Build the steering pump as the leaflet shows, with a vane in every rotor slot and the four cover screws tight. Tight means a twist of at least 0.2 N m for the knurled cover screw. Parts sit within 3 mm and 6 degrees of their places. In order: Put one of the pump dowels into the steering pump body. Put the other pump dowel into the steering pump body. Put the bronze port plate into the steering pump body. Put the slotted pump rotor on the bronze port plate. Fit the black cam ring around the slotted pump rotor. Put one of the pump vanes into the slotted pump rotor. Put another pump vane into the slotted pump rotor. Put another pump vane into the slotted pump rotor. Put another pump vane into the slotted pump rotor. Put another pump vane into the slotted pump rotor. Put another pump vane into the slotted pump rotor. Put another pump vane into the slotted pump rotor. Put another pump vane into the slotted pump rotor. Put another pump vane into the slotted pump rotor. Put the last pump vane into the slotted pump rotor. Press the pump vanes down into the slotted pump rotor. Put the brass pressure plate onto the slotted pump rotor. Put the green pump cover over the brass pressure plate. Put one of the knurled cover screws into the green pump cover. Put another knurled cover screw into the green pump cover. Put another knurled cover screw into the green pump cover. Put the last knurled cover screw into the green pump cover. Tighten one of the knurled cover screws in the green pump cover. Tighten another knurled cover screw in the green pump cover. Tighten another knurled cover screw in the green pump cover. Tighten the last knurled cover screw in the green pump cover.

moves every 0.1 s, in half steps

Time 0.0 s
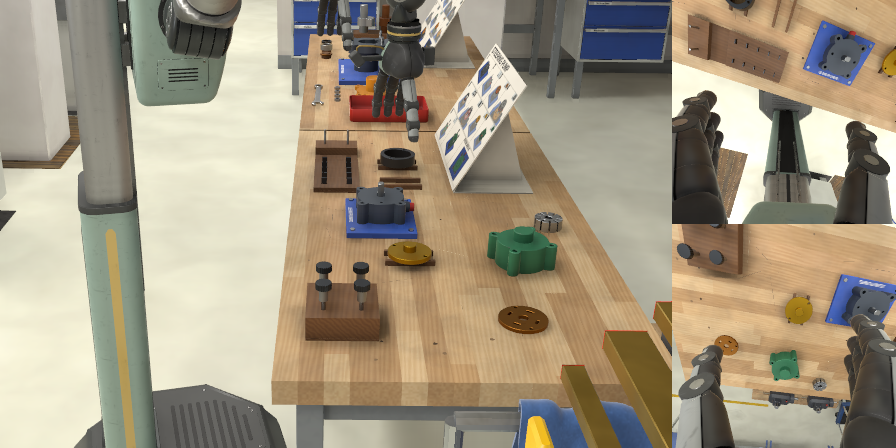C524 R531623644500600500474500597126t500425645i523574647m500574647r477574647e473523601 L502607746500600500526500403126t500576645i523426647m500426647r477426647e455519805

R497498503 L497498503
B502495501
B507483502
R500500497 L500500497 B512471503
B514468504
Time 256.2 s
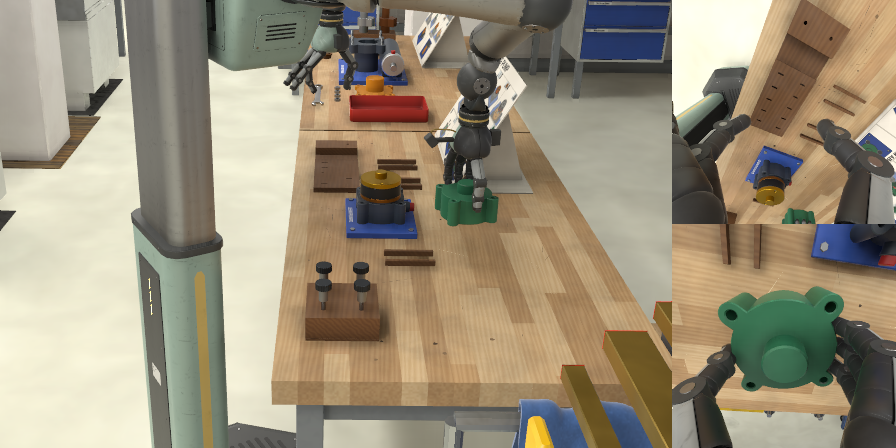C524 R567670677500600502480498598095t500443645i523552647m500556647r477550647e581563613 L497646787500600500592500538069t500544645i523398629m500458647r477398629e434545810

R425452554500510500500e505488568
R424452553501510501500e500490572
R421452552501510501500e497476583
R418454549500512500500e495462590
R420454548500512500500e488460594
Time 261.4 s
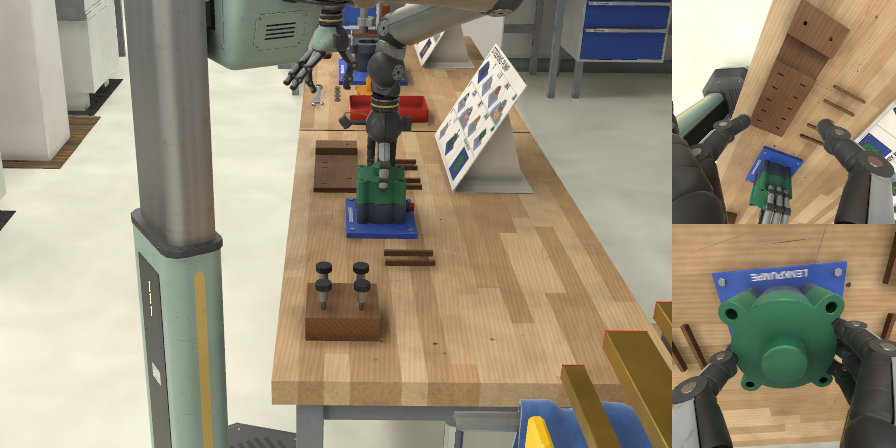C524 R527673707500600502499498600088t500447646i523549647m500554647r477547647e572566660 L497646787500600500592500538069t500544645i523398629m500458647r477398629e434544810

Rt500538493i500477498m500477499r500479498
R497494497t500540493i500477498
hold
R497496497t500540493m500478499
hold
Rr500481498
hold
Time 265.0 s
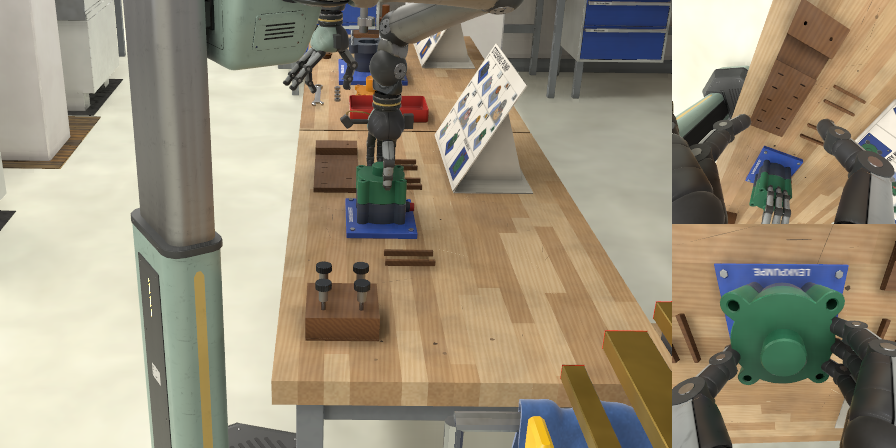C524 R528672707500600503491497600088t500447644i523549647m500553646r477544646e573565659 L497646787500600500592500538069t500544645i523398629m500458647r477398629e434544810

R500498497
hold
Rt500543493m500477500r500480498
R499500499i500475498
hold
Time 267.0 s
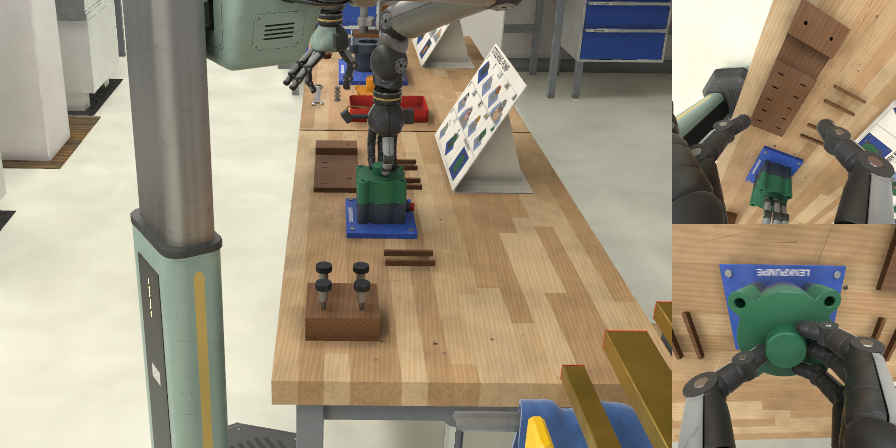C524 R528670706499600503490497599033t500477639i523521643m500528643r477515642e573563658 L497646786500600500592500538069t500544645i523398629m500458647r477398629e435544810

Rt500491504i500513503m500513503r500513503
Rt500482506i500521504m500520504r500520504
Rt500474506i500527504m500526504r500523504
Rt500468504i500530501m500530501r500527502
Rt500462502i500529499m500529498r500527500
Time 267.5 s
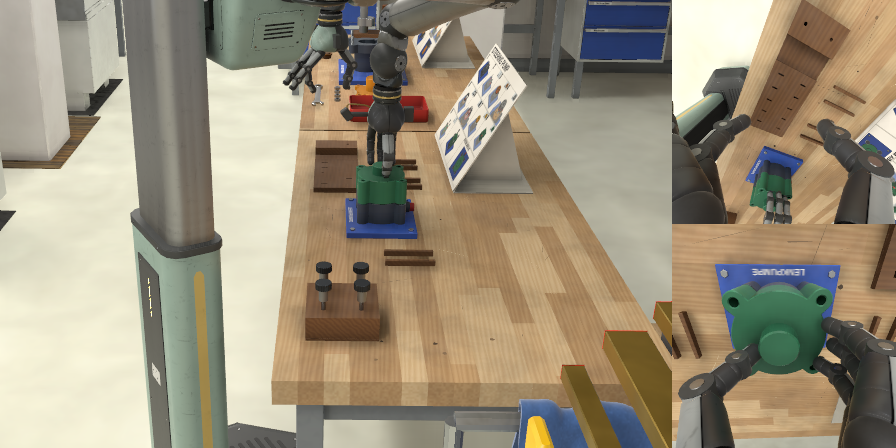C524 R528669708500600503491497600072t500467642i523550646m500557647r477543646e573563659 L497646787500600500592500538069t500544645i523398629m500458647r477398629e434544810

Rt500457499i500521498m500514499r500527498
Rt500455496i500505500m500503500r500512499
Rt500457493i500499501m500500501r500505500
Ri500500501m500503501r500503501
Rt500498501i500505501m500507501r500506501
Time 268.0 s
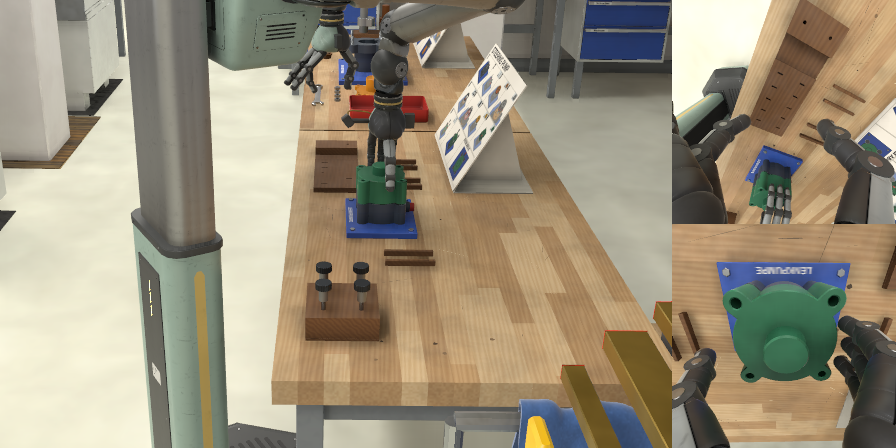C524 R528672706499600502491498600126t500418639i523562646m500568646r477563646e573565659 L498646786500600500592500538069t500544645i523398629m500458647r477398629e435544810

Rt500508505i500508501m500507501r500507501
Rt500510505m500504500
Rt500507503i500502500m500500501
R500494497m500498500
R500478497m500497500
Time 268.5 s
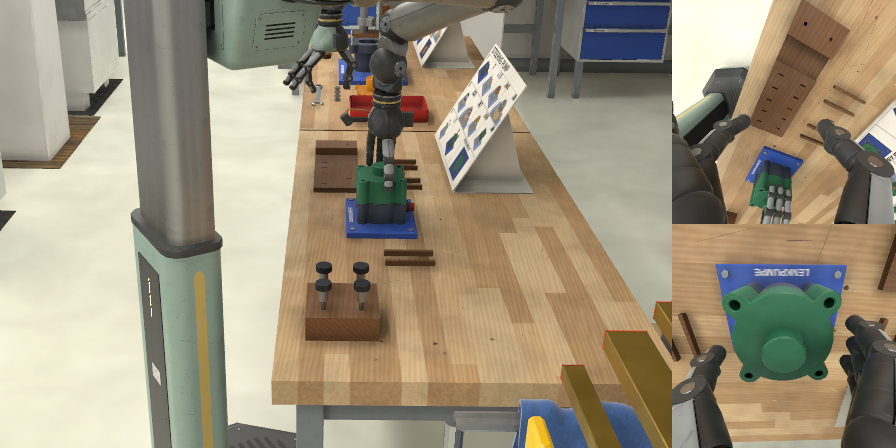C524 R528671707500600502491498600125t500429644i523569647m500572647r477569647e573564659 L497646787500600500592500538069t500544645i523398629m500458647r477398629e434544810

R499458499
R499436499m500498500
R497428497
R499436496
R499456496e501466499 Le503500500
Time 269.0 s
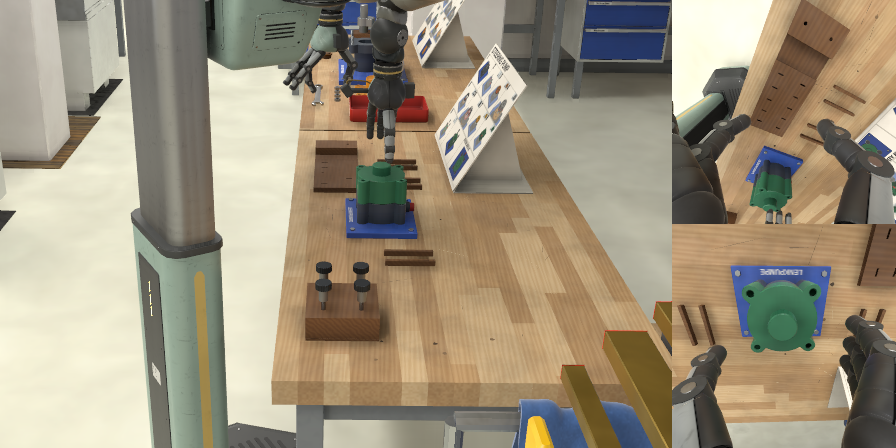C524 R527654707500600503491497600122t500429644i523569647m500569647r477569647e574555657 L497646787500600500592500538069t500544645i523398629m500458647r477398629e434544810

R500478497
hold
hold
R499500499
hold
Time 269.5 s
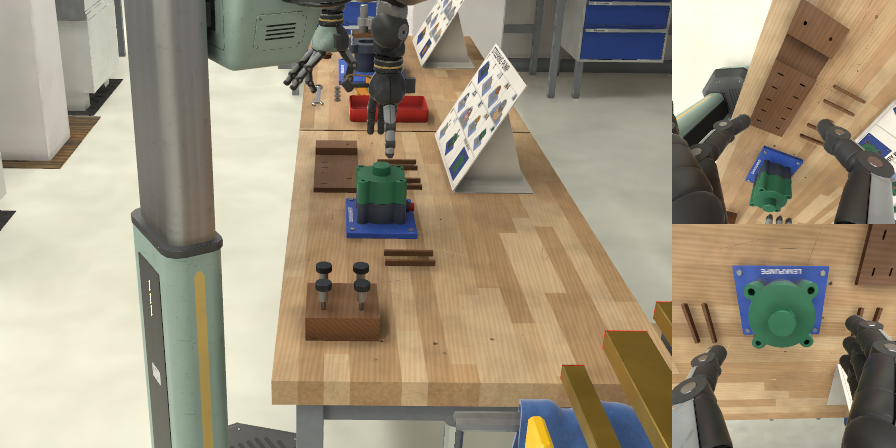C524 R528653707500600503491497600122t500429644i523569647m500569647r477569647e574552657 L497646787500600500592500538069t500544645i523398629m500458647r477398629e434544810

hold
R497500497
hold
hold
hold
B497498496
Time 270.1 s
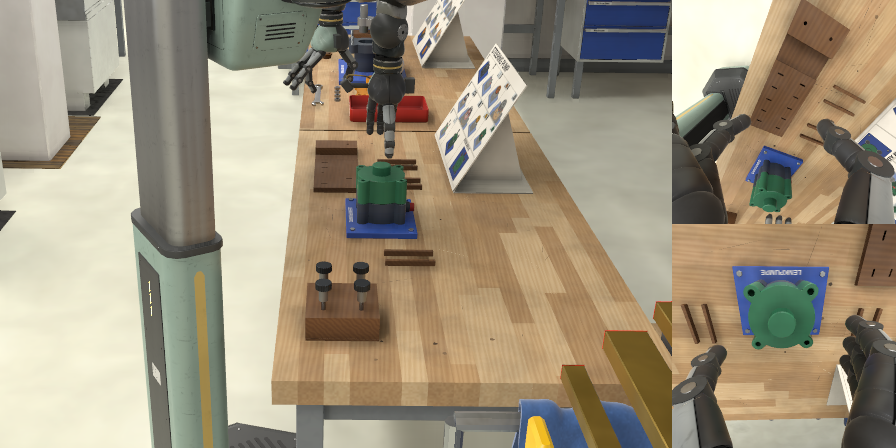C524 R527653707500600503491497600122t500429644i523569647m500569647r477569647e574552657 L497646787500600500592500538069t500544645i523398629m500458647r477398629e434544810

B490493488
B480487477
B470481466
B461475456
B455471448
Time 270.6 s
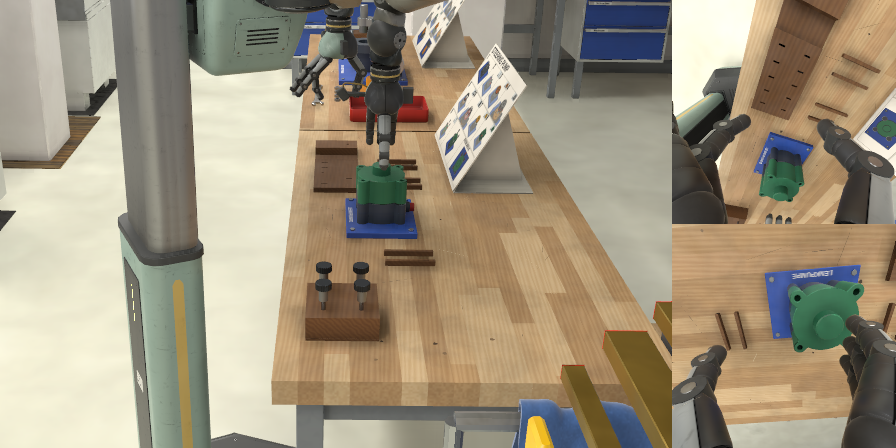C524 R525653686500600502501498600122t500429644i523569647m500569647r477569647e566552631 L503646768500600499596500529069t500544645i523398629m500458647r477398629e442544798

B450469443
B447468439
B445467437
B445467437
B447468439
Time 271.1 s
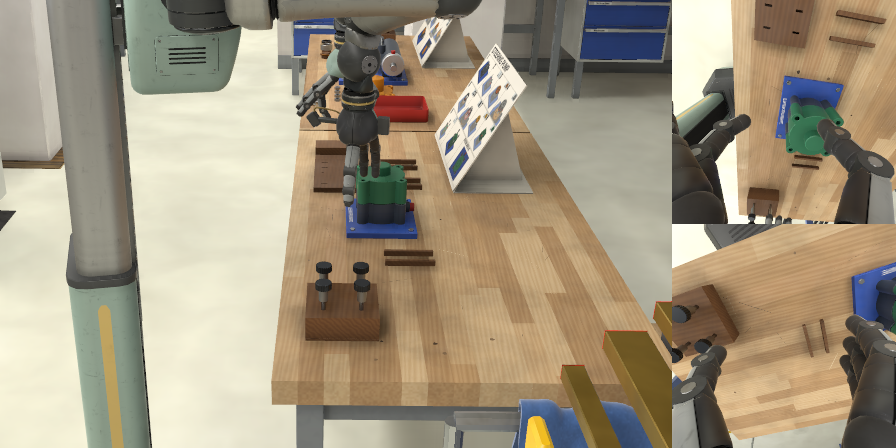C524 R510653638500600503524497597122t500429644i523569647m500569647r477569647e538552576 L507646724500600500600500506069t500544645i523398629m500458647r477398629e455544767

B450469442
B457473449
B464477458
B472481467
B481487477
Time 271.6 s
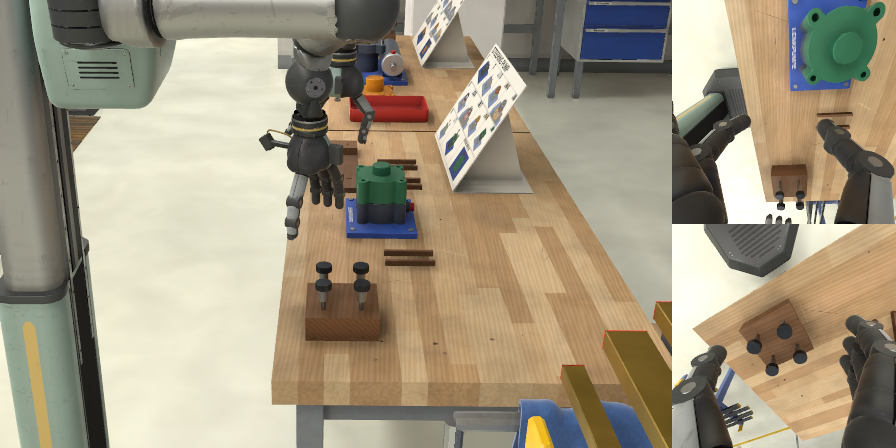C524 R490653604501600503541497591122t500429644i523569647m500569647r477569647e507552538 L504646688500600500599500488069t500544645i523398629m500458647r477398629e461544740

B490494488
hold
hold
hold
hold
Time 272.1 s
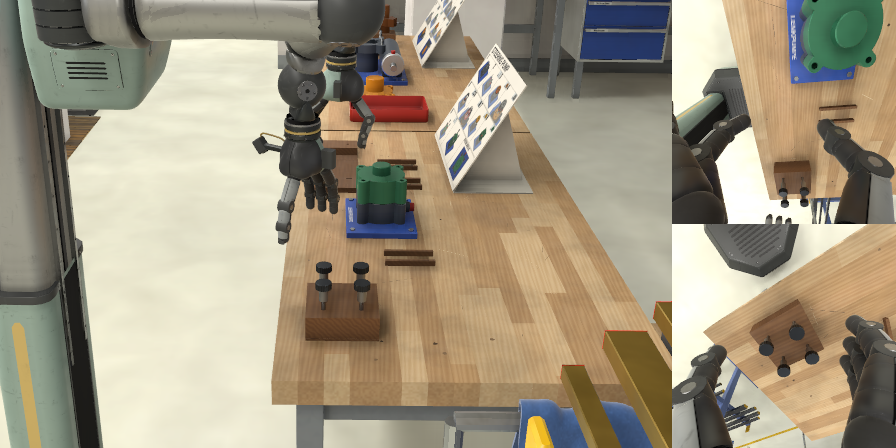C524 R489653602501600502543498590122t500429644i523569647m500569647r477569647e503552535 L504647686500600500599500486069t500544645i523398629m500458647r477398629e462544738

hold
hold
hold
hold
hold
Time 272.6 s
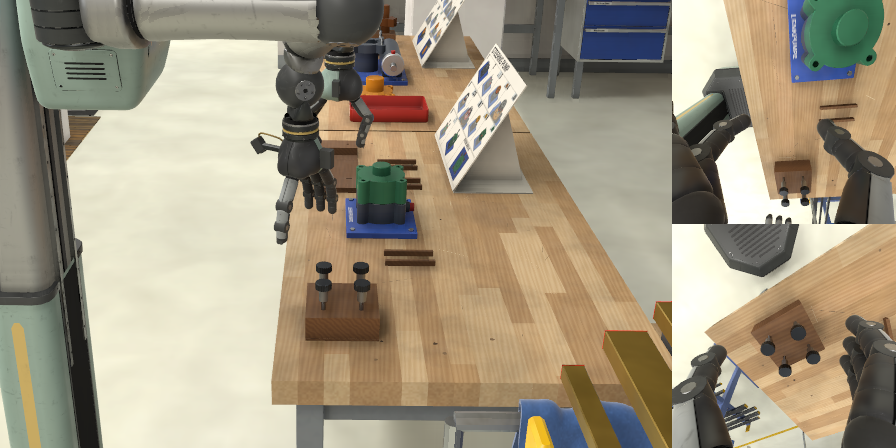C524 R488653601501600503543497590122t500429644i523569647m500569647r477569647e503552535 L503646685500600500599500486069t500544645i523398629m500458647r477398629e461544738

R499498496 L499498496
R505488479 L496492477500496500500t500497500m500504500
R512480457 L492490456501492501500t500493500m500507500
R521484430 L492502429501488501500t500490500m500510500
R529492412 L492518408500484503500t500488500m500511500
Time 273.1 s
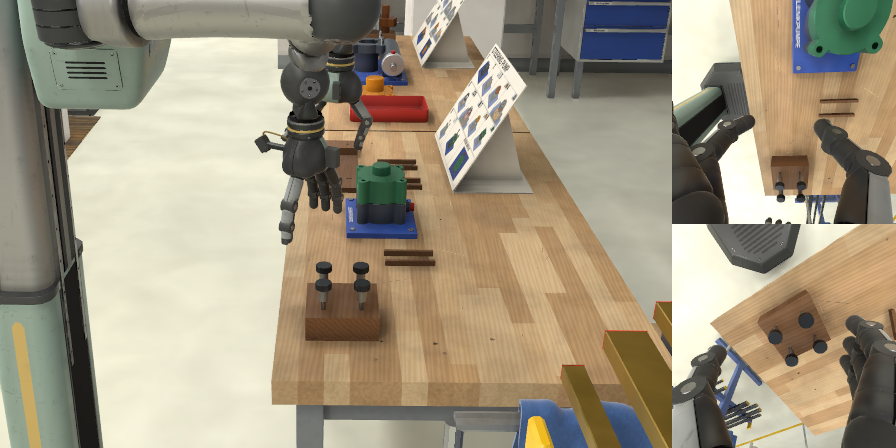C524 R491650593501600502543497590122t500429644i523569647m500569647r477569647e501550525 L502646677499600500600501491058t500539645i523398629m500464647r477398629e468544733

R532496404 L491526400501482504500t500496499i500500501m500506499e581508432
R530498405 L492528402501482504500t500485497i500503503m500522494r500503503e579508426
R530500408 L492528408500482503500t500498500i500501500m500502500r500499500
R533502408e456494421 L492526408498480504500t500497500m500503500r500499500
R536500408e454488428 L491528406498482504500t500501501i500496496m500493503
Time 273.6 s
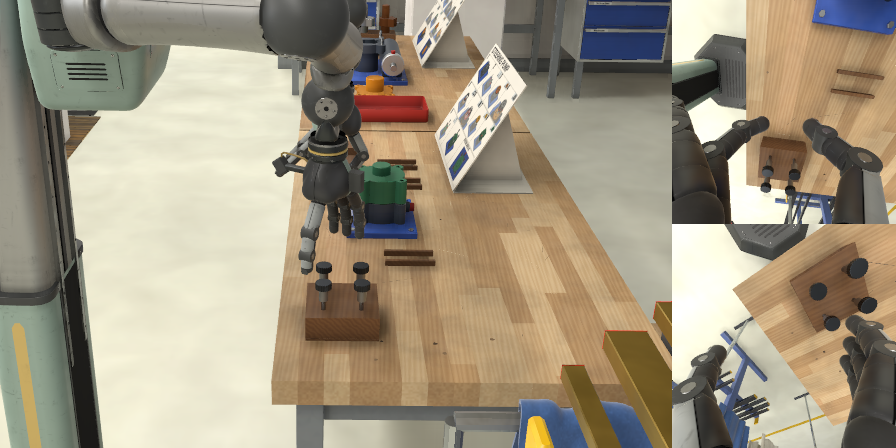C524 R501650567501600503543497590122t500429644i523569647m500569647r477569647e491548499 L501654650495600500599505509036t500529644i523401633m500476645r477397629e488548713

R536498406 L488530403499482501500i500496496
R538498404 L490530402499482501500
R538498404 L491530403498482504500
R539496406 L491528403498482504500m500499500
R536498408 L489530405499482501500e528534408
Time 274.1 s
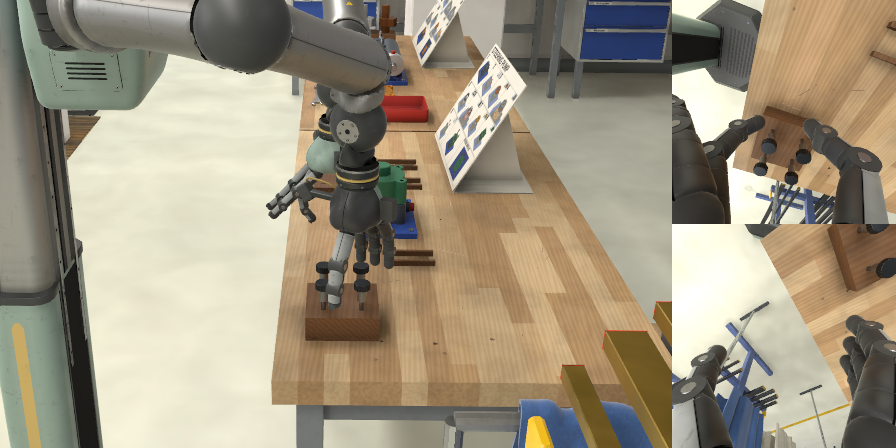C524 R511650541501600503543497590122t500429644i523569647m500569647r477569647e476547482 L498662623492600498596508526039t500529645i523402633m500473647r477397629e500557689

R532502412e465498470 L489530410499482501500i500496496e520532412
R527504419e473500479 L490532420497484503500
R522510440e482504483 L492530443497488503500
R513514464e493504493 L495526467499492501500
R505510488e501506501 L498516489i500496496
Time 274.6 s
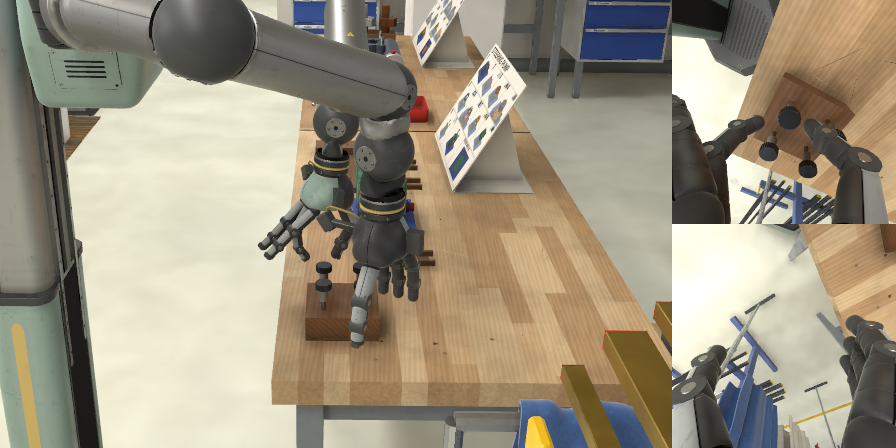C524 R518653521501600503543497590122t500429644i523569647m500569647r477569647e468547476 L496671604490599497592511539040t500529645i523402633m500472647r477397629e503565672

Re503506503
R497496503
hold
Li500496496
Li500494494
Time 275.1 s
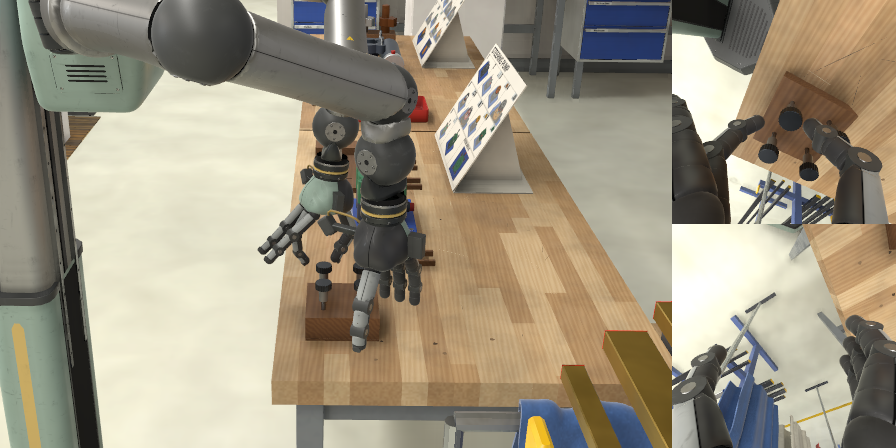C524 R519653521501600503543497590122t500429644i523569647m500569647r477569647e468548475 L496672604490599496591511539040t500529645i523402633m500472647r477397629e503566672

hold
L498500504i500496496
Li500496496
hold
Li500496496
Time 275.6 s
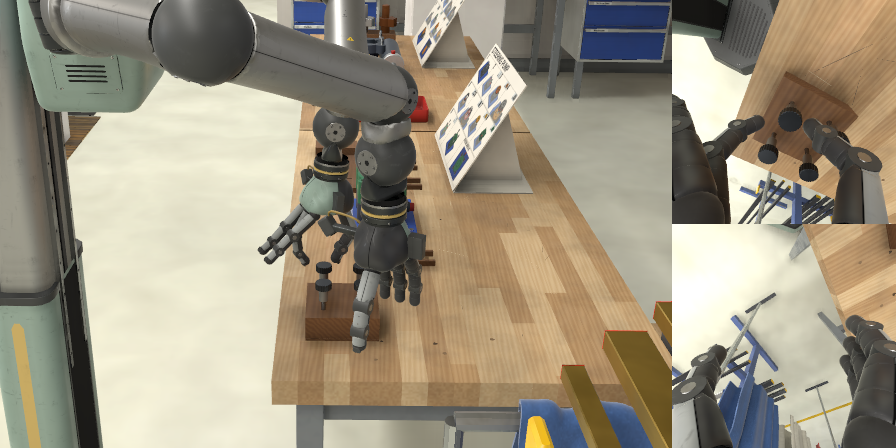C524 R519653521501600503543497590122t500429644i523569647m500569647r477569647e468548475 L496672604490599496591511539040t500529645i523402633m500472647r477397629e503566672

R497498503
L501502501
L504506502
L504512502i500496496
L500518503
L497516503
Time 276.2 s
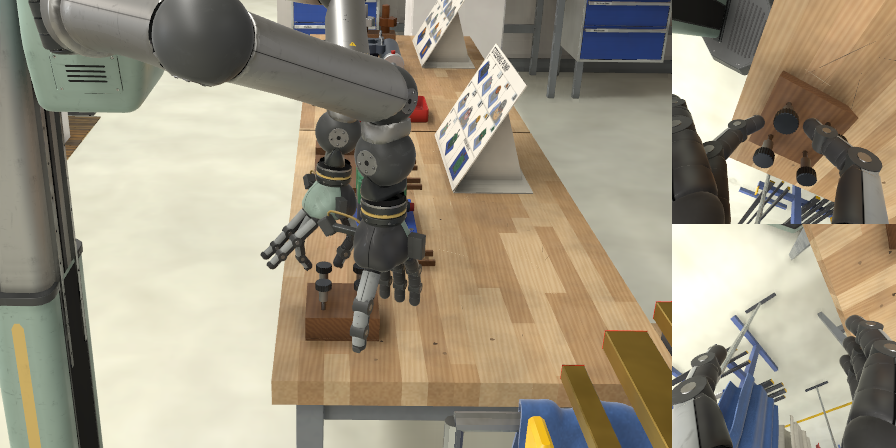C524 R519653521501600503543497590122t500429644i523569647m500569647r477569647e468548475 L497675604490599496591511539040t500529645i523402633m500472647r477397629e503568671

hold
L499500501i500496496
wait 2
Lt500497500i500495496m500504500
L499500501t500495500m500506500
Lt500495500
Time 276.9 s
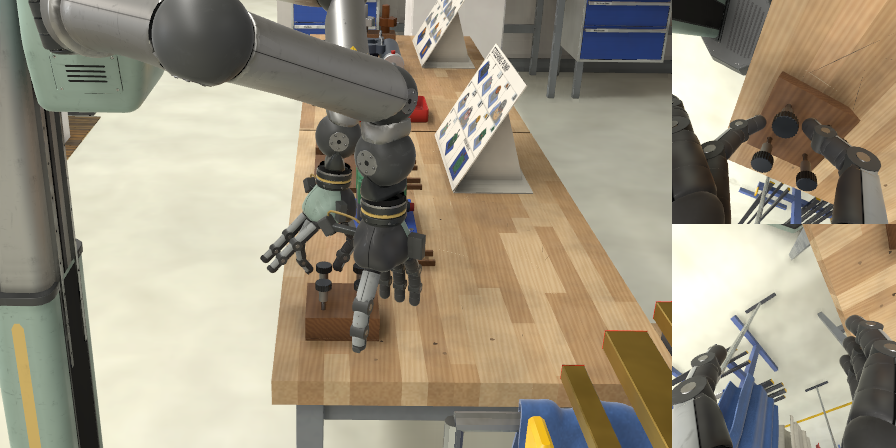C524 R519653521501600503543497590122t500429644i523569647m500569647r477569647e468548475 L497676604490599496591511539035t500527645i523400632m500475647r477397629e502569671

Lt500495500m500506500
Lt500495500m500505500
Lt500495500
Lt500492498i500500499m500513496r500502502
Lt500484494i500503502m500527488r500505505
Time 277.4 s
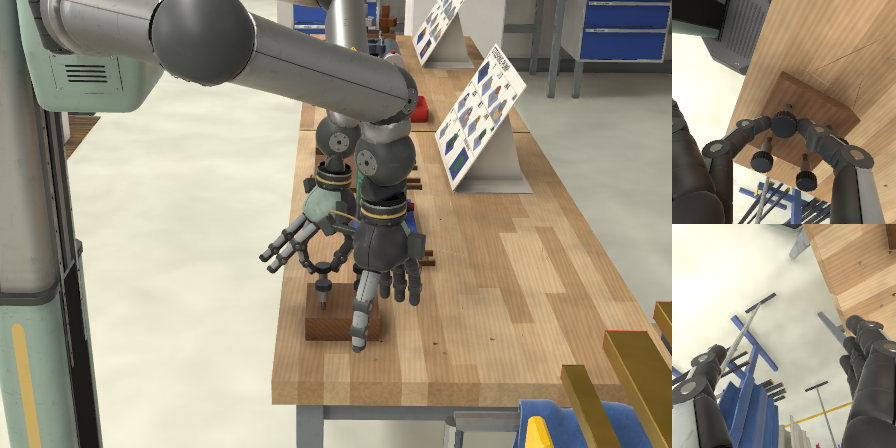C524 R519653521501600503543497590122t500429644i523569647m500569647r477569647e468548475 L497676604490599496591511539024t500522645i523399631m500480647r477398629e502569671

Lt500480491i500506505m500532483r500506505
Lt500483493i500506505m500526488r500506505
L499494501t500485495i500505504m500522491r500506505
L499470501t500486495m500521491r500506505
L500446500i500503502m500520492r500507505
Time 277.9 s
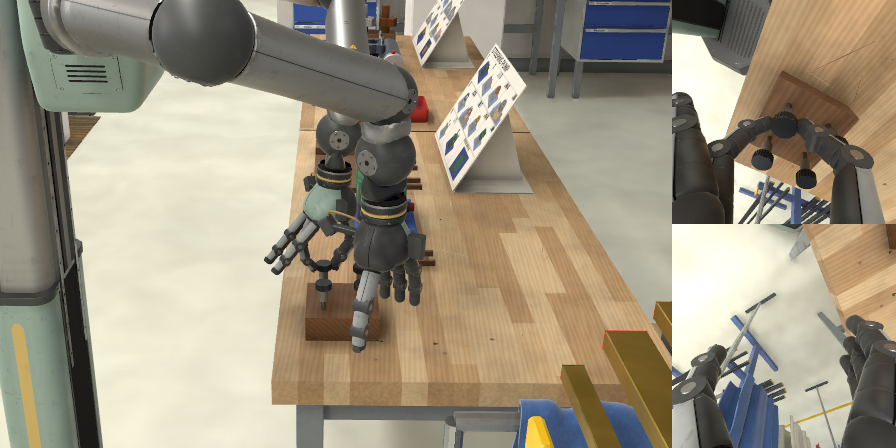C524 R519653521501600503543497590122t500429644i523569647m500569647r477569647e468548475 L498674603490599496591511539022t500521645i523408638m500482646r477406637e503568671

L500438503t500487496m500519493
L499444511t500488496i500502501
L505456536i500502501m500518493r500502501
L516468563t500489496i500503502m500517493r500502501e493468555
L525474588i500504502m500516494r500502501e485468576
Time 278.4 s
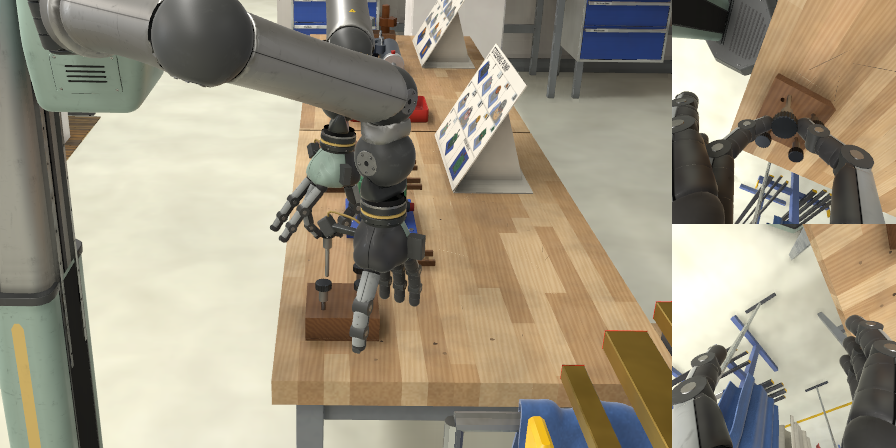C524 R519653521501600503543497590122t500429644i523569647m500569647r477569647e468548475 L500660610490599496591510539022t500521645i523412641m500482647r477412641e502558680

L527476602r500503502e478472587
L530478605r500504502e473474586
L533478605i500503501
L533476599t500490497i500504502
L533476599i500504502r500502501
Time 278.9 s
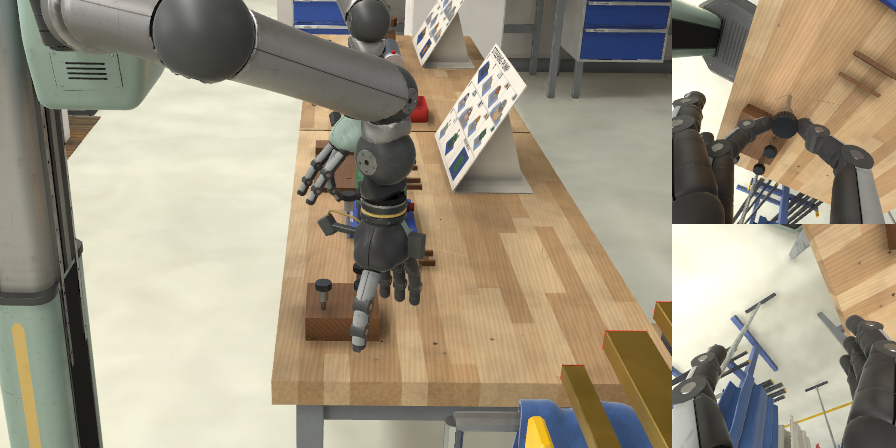C524 R519653521501600503543497590122t500429644i523569647m500569647r477569647e468548476 L509654638490599496592511539022t500521645i523418643m500482647r477417643e494551704

L531478601i500504502m500515495r500503501
L533478605
L528476606r500503501e459476553
L528474606m500514495r500503501
L530474602t500491497i500501500
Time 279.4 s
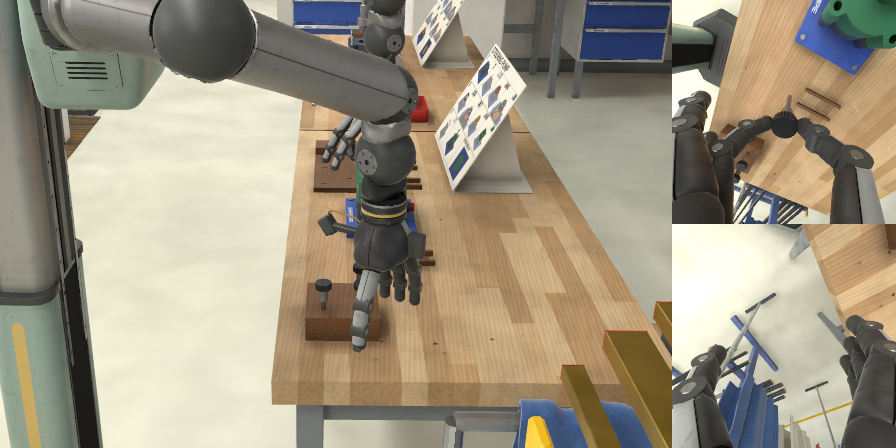C524 R519653521501600503543497590122t500429644i523569647m500569647r477569647e468547476 L519648667490599496592511539022t500522645i523422645m500482647r477421645e482546721

L530474599
L530474599m500513495
L527476599
L529476603
L529480603e487488509
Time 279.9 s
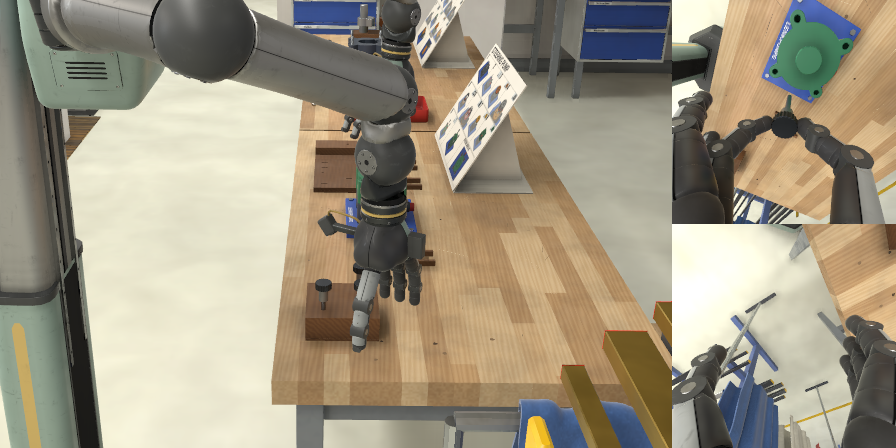C524 R519653521501600503543497590122t500429644i523569647m500569647r477569647e468547476 L528642695490599496592511539023t500522645i523423645m500482647r477422645e473544729

L531482601e496488501
L532488592e507498493
L526504571501500499500e513506491
L515522546e515510489
L506534522
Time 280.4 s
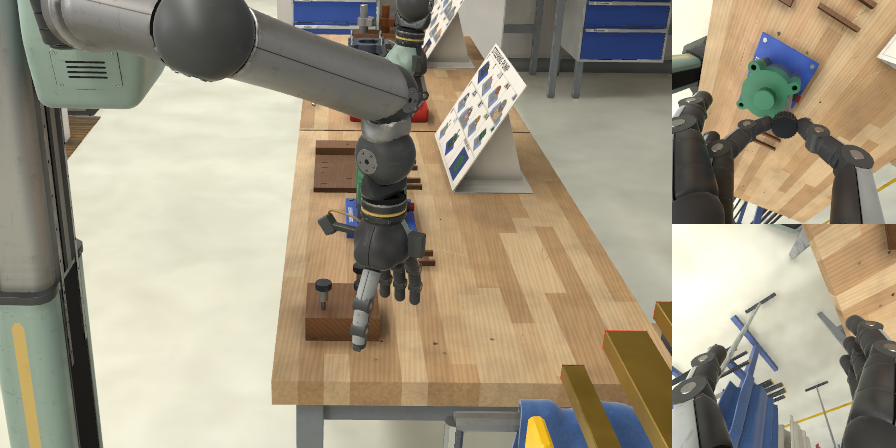C524 R519653521501600503543497590122t500429644i523569647m500569647r477569647e468547476 L536642716490599495592511539023t500522645i523423645m500482647r477422645e474543729

L498540507
L496524498
L496506498
hold
hold
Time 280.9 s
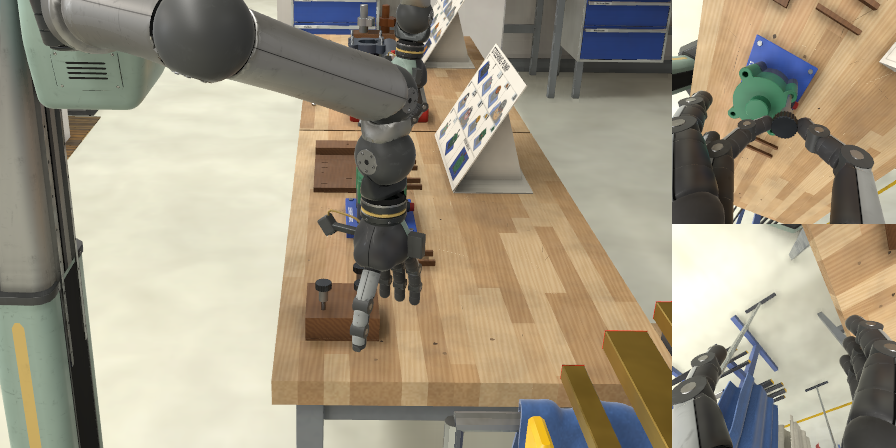C524 R519653521501600503543497590122t500429644i523569647m500569647r477569647e468547476 L536648717490599496592511539023t500522645i523423645m500482647r477422645e475546728

hold
hold
hold
L497496497
hold
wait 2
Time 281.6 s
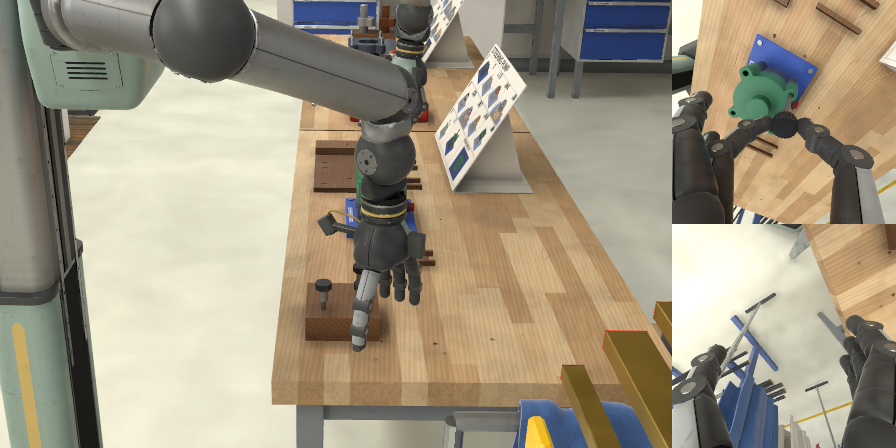C524 R519653521501600503543497590122t500429644i523569647m500569647r477569647e468548476 L536648717490599496592510539023t500522645i523423645m500482647r477422645e475546728

L499500499
L500504500
L500508500
L499510501
L497508500
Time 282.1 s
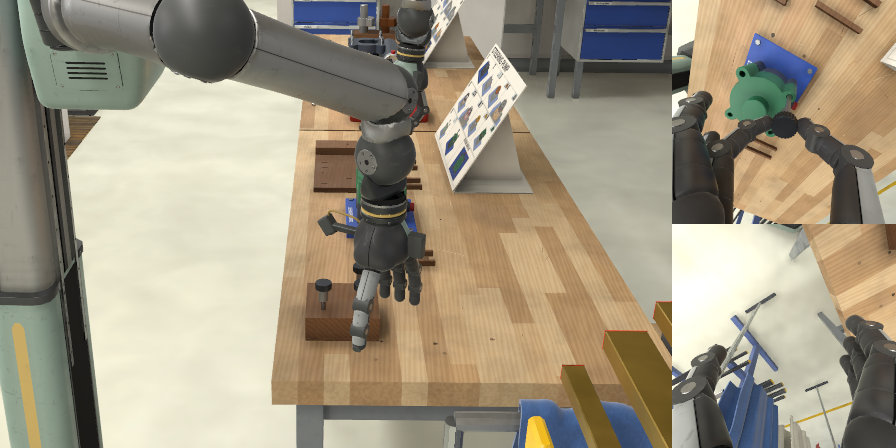C524 R519653521501600503543497590122t500429644i523569647m500569647r477569647e468548476 L536650717490599496592511539023t500522645i523423645m500482647r477422645e475547728

L497508500
L497508500
L497508500
L497508497
L497510497
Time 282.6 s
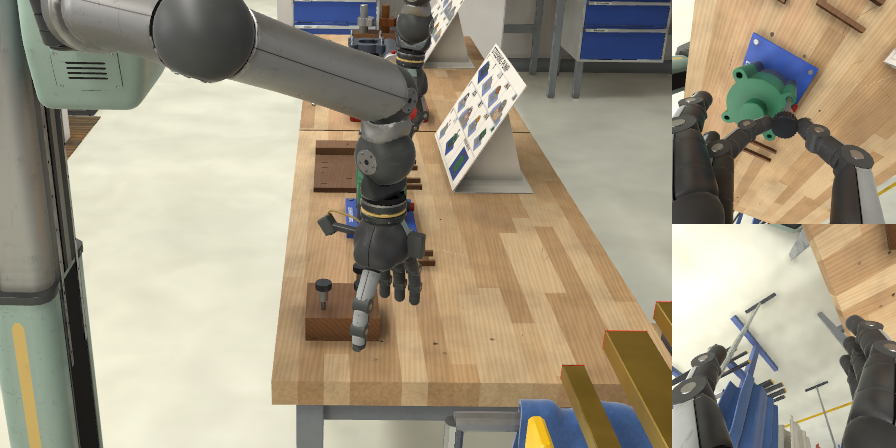C524 R519653521501600503543497590122t500429644i523569647m500569647r477569647e468547476 L536653717490599496592510539023t500522645i523423645m500482647r477422645e476548727

L496510498
L496510498
L497508500
L497508500
L497508500
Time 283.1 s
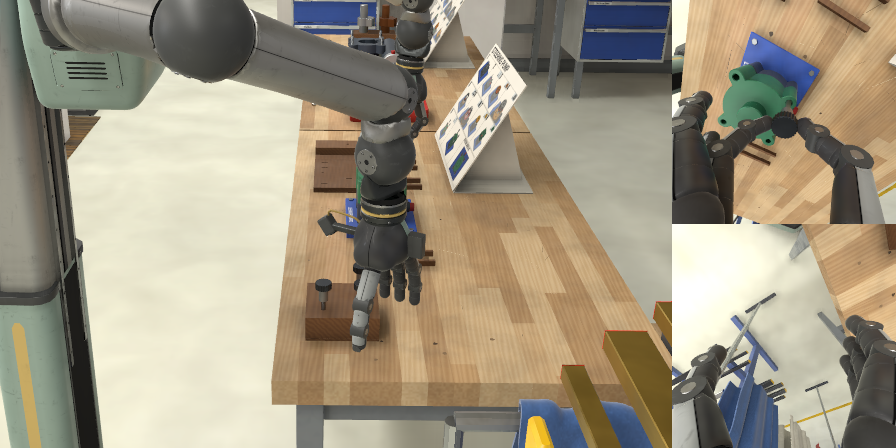C524 R519653521501600503543497590122t500429644i523569647m500569647r477569647e468547476 L536656717490599496592510539023t500522645i523423645m500482647r477422645e476550727

L497508500
L497508500
L499508499
L499508499
L499508499
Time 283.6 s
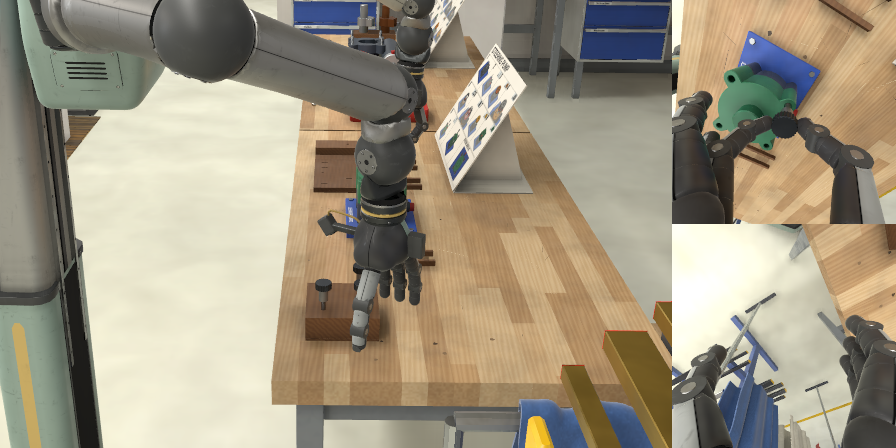C524 R519653521501600503543497590122t500429644i523569647m500569647r477569647e468547476 L536659717490599496592511539023t500522645i523423645m500482647r477422645e477552726

L497510500
L497510500
L496508501
L497508500
L497506500
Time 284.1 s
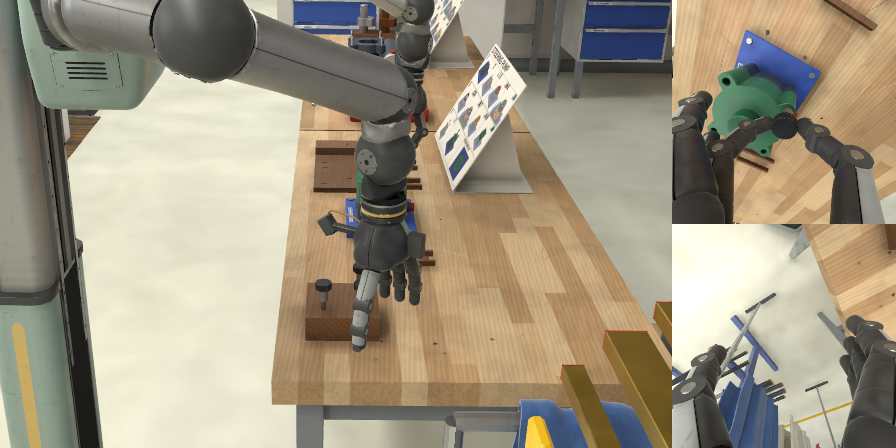C524 R519653521501600503543497590122t500429644i523569647m500569647r477569647e468547476 L536663717490599496592510539022t500522645i523422645m500482647r477422645e478553726

Lt500489496m500514495
L497498500m500515494
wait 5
Lt500493498m500510497
Lt500498499m500502499
Lt500501500m500499500
hold
Lt500501500
L496498498t500501500m500499500
Lt500504500m500496500
Lt500508500i500490495m500492500r500490495
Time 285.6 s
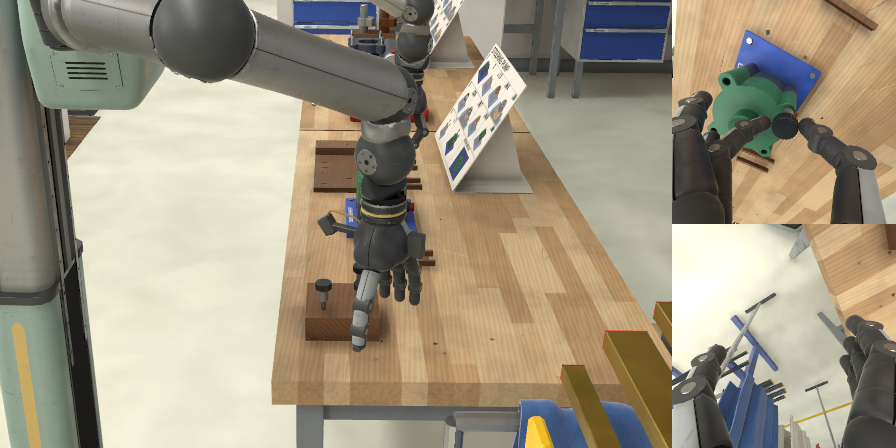C524 R519653521501600503543497590122t500429644i523569647m500569647r477569647e468547476 L536663717490599496592510539030t500525645i523422645m500478647r477422645e478554726

L497498500t500508500i500483491r500486492
Lt500504500i500484490r500486492
Lt500501500i500487491r500487492
Lt500499500i500490492r500490493
L497492500r500492493
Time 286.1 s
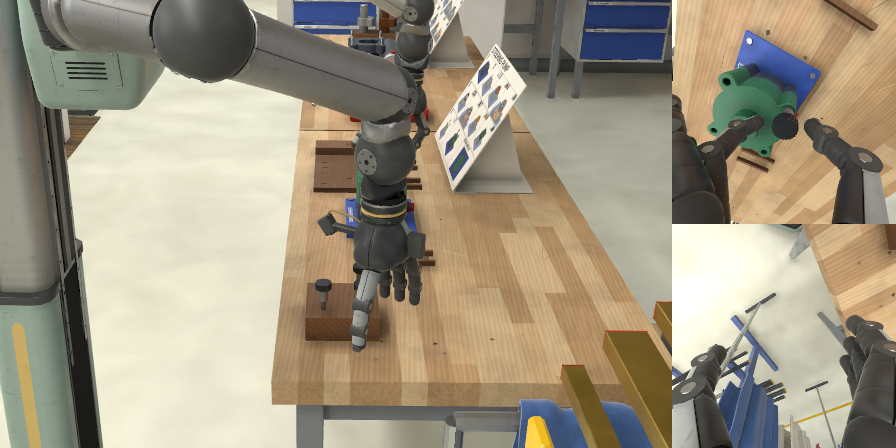C524 R519653521501600503543497590122t500429644i523569647m500569647r477569647e468547476 L536662717490599496592511539041t500530645i523401632m500472647r477402633e478554726

L497470500r500495495
L495456491i500498498
L490466471501502499500
L484482447500506500500
L482496420500508500500
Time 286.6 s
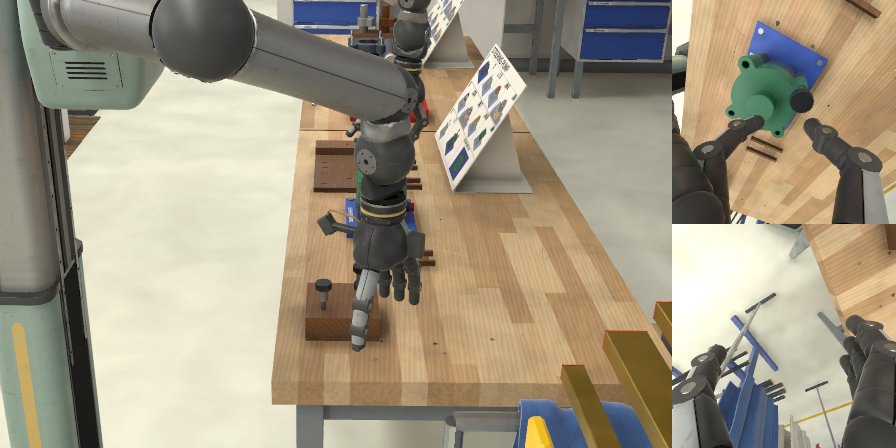C524 R518653521501600503543497590122t500429644i523569647m500569647r477569647e468548476 L534655709491600496593510536040t500530645i523398629m500472647r477398629e476550727

L478506398500508500500
L477512391500508500500
L477512391500510500500e531506469
L477510394499510501500e536502462
L480510397499508501500
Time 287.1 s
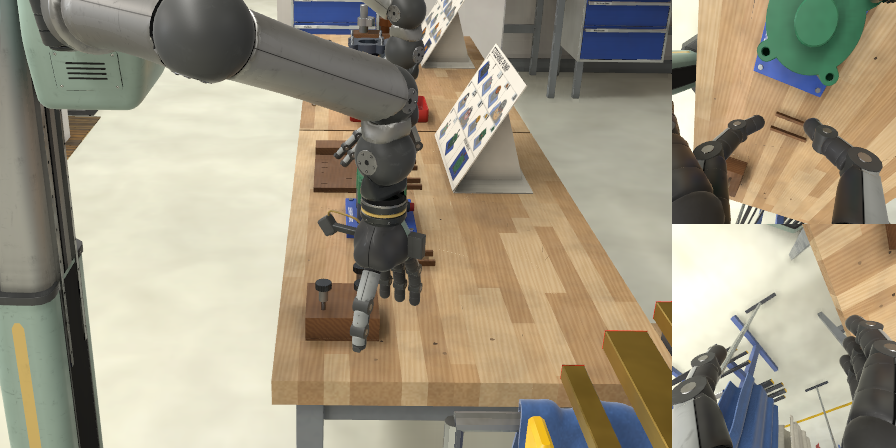C524 R519653521501600503543497590122t500429644i523569647m500569647r477569647e468548476 L528659680490599498595510528040t500530645i523398629m500472647r477398629e482551721

L483512397500510500500
L483512397500510500500
L481512396497508500500
L480512397497508500500
L480512400500510500500e538510431
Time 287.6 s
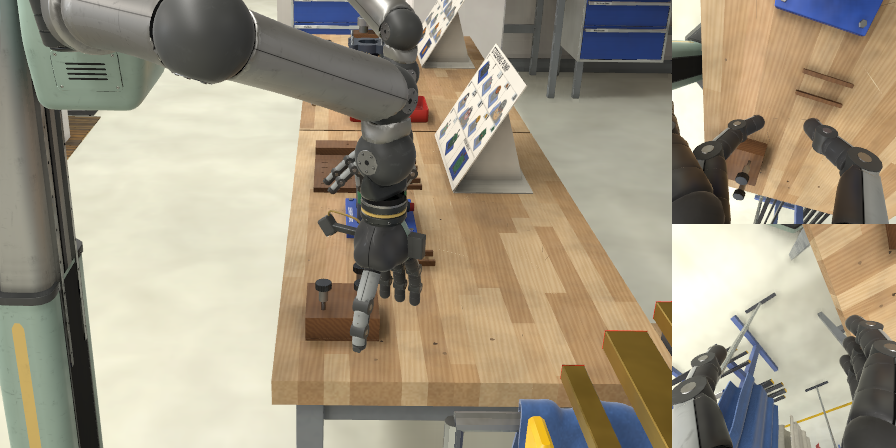C524 R519653521501600503543497590122t500429644i523569647m500569647r477569647e468548476 L523662651490599498597510520040t500530645i523398629m500472647r477398629e492555708

L477512400500510500500
L477512400500510500500
L474514397500510500500
L474512400499508499500
L475510401499508499500
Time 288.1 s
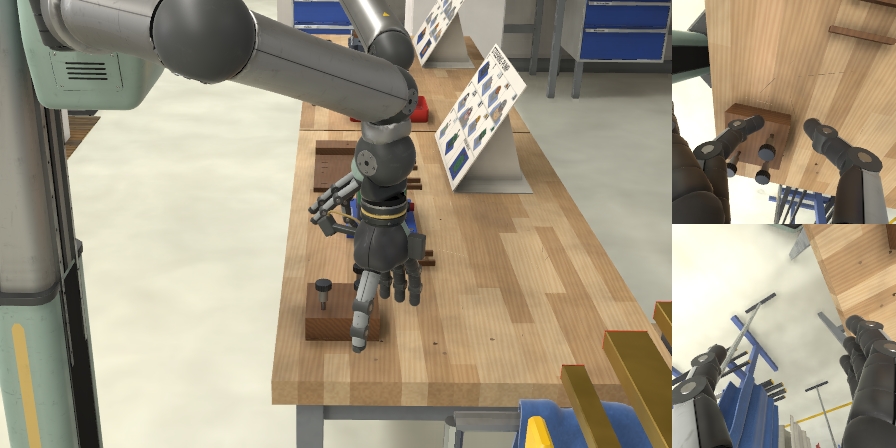C524 R519653521501600503543497590122t500429644i523569647m500569647r477569647e468547476 L517666623490599499599510511040t500530645i523398629m500472647r477398629e501560687

L477512402500510500500
L481514410499508501500e513514413
L486518434497506500500
L492522461499504499500
L497532484
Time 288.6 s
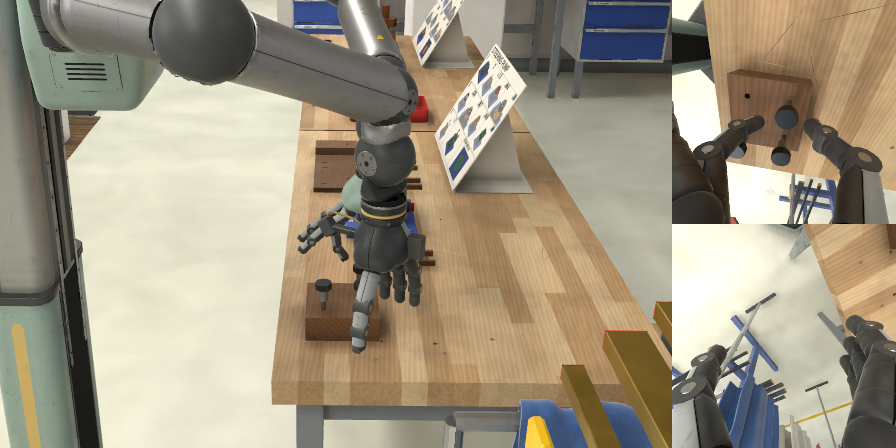C524 R519653521501600503543497590122t500429644i523569647m500569647r477569647e468547476 L514672604489599500599511505040t500530645i523398629m500472647r477398629e503564667

L499534499
L498520504
hold
hold
L496498501
